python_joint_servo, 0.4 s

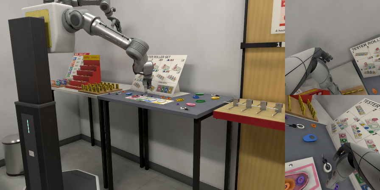R joints 11 63 -41 105 48 -35 14, 545 -392 879, -1 2 -100, 89 46 0, 26, tips 15 21 122, 17 80 124, 7 47 80, -11 44 71. L joints 114 37 -89 78 -95 72 -112, 674 -41 1348, 0 0 -100, -100 0 0, 104, tips 9 10 133, 25 -112 135, 7 -113 135, -11 -113 131. Torso joints 892. Base. Camera -933 -1251 1196, 84 51 -19, 51 -86 -3
right.servo_j([0.192, 1.106, -0.724, 1.830, 0.842, -0.602, 0.236])
right.gripper.move(0.026)
right.move_thumb(0.015, 0.021, 0.122)
right.move_index(0.017, 0.080, 0.124)
right.move_middle(0.007, 0.047, 0.080)
right.move_ring(-0.011, 0.044, 0.071)
left.servo_j([1.998, 0.645, -1.559, 1.362, -1.652, 1.254, -1.956])
left.gripper.move(0.104)
left.move_thumb(0.009, 0.010, 0.133)
left.move_index(0.025, -0.112, 0.135)
left.move_middle(0.007, -0.113, 0.135)
left.move_ring(-0.011, -0.113, 0.131)
torso.move(0.892)
base.move(0.000, 0.000, 0.000)

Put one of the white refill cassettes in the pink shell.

right.servo_j([0.182, 1.084, -0.726, 1.822, 0.815, -0.600, 0.241])
right.move_index(0.016, 0.080, 0.124)
